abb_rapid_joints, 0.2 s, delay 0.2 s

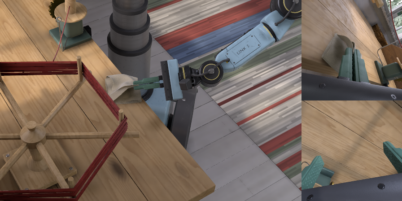R joints 97 70 -86 111 96 -99 41, 398 -361 230, 0 0 -100, 0 -100 0, 110. L joints 35 58 -74 103 -9 27 99, 389 117 41, 28 -94 -17, -67 -32 67, 2. Torso joints 234. Camera 1360 322 1067, -66 -11 -74, -21 98 4
T_ROB_R: MoveAbsJ [96.6,70.0,-86.1,110.6,95.7,-98.6,41.0], vmax, fine, tool0;
T_ROB_R: g_MoveTo 110.0;
T_ROB_L: MoveAbsJ [34.6,57.8,-74.4,102.6,-9.4,27.4,98.5], vmax, fine, tool0;
T_ROB_L: g_MoveTo 2.0;
Set_torso [234.2];

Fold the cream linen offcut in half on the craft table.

T_ROB_L: MoveAbsJ [35.0,56.0,-75.1,98.7,-2.5,31.1,107.4], vmax, fine, tool0;
T_ROB_L: g_MoveTo 0.0;
